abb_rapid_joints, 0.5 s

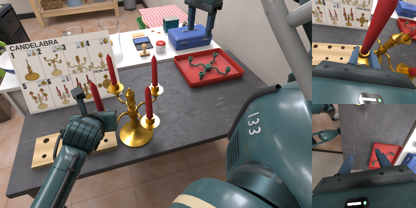R joints 123 49 -99 96 -67 104 145, 442 -245 352, 0 0 -100, 99 -12 0, 65. L joints 51 58 -55 126 51 -51 28, 498 138 198, 65 -49 -57, -60 -80 0, 27. Torso joints 388. Base. Camera 91 284 635, 52 -48 -71, -70 -72 -3
T_ROB_R: MoveAbsJ [123.0,48.6,-98.6,95.7,-66.6,104.2,145.5], vmax, fine, tool0;
T_ROB_R: g_MoveTo 65.3;
T_ROB_L: MoveAbsJ [51.5,58.5,-55.0,125.6,51.0,-51.1,28.5], vmax, fine, tool0;
T_ROB_L: g_MoveTo 27.5;
Set_torso [387.8];
Set_base [0.0,0.0,0.0];

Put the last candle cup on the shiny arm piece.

T_ROB_L: MoveAbsJ [51.8,58.6,-54.6,125.8,51.6,-51.4,28.4], vmax, fine, tool0;
T_ROB_L: g_MoveTo 0.4;
